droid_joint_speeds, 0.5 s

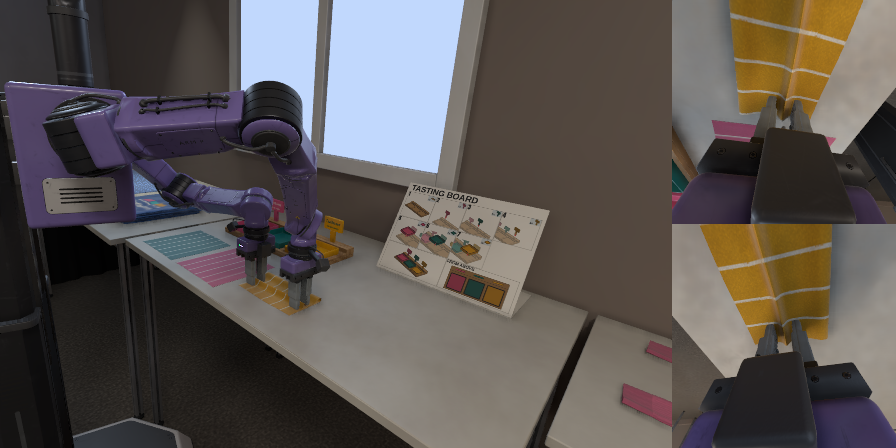R joints 108 36 37 103 -69 -53 -36, 468 -217 14, 0 0 -100, 96 29 0, 23. L joints 44 7 109 88 3 120 136, 414 -54 14, 0 0 -100, -96 -29 0, 23. Torso joints 785. Base. Camera 87 -960 473, 51 81 -29, 85 -51 8

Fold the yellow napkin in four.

[0.01, 0.04, 0.00, 0.06, -0.05, -0.01, 0.05, 0.58, -0.01, 0.00, -0.01, 0.04, -0.01, 0.02, 0.03, 0.58, -0.003, 0.000, 0.000, 0.000]
